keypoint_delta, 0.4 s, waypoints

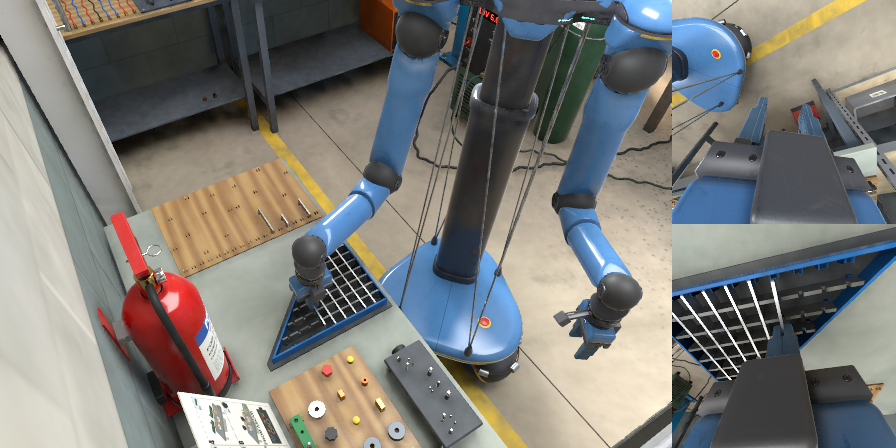R -78 1094 677, -3 100 5, -87 0 -50, 3. L 554 1077 546, 0 100 0, -10 0 -100, 46. Base. Camera 1154, -1 76 65, 100 2 0

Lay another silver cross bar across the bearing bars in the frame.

R502507497497500496505500501 L500500500 B500500500
